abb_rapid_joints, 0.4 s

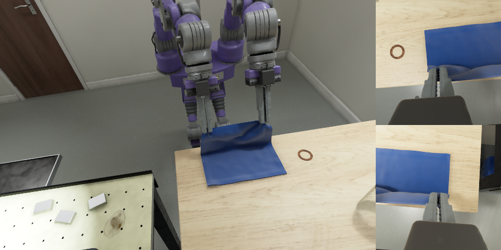R joints -11 27 87 -7 56 12, 653 -71 260, 45 0 -90, 1 -100 0, 3. L joints -9 26 87 -6 56 11, 651 91 261, 44 0 -90, 1 -100 0, 4. Torso joints 272. Camera 1061 -115 682, -71 -1 -70, 10 99 -12
T_ROB_R: MoveAbsJ [-10.5,26.7,86.8,-7.0,55.5,12.2], vmax, fine, tool0;
T_ROB_R: g_MoveTo 3.4;
T_ROB_L: MoveAbsJ [-8.8,25.9,87.1,-6.4,55.6,11.2], vmax, fine, tool0;
T_ROB_L: g_MoveTo 3.8;
Set_torso [271.9];

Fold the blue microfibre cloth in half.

T_ROB_R: MoveAbsJ [-10.2,30.9,83.1,-6.3,57.8,11.5], vmax, fine, tool0;
T_ROB_R: g_MoveTo 0.5;
T_ROB_L: MoveAbsJ [-8.5,29.9,83.6,-5.5,57.7,10.4], vmax, fine, tool0;
T_ROB_L: g_MoveTo 0.0;
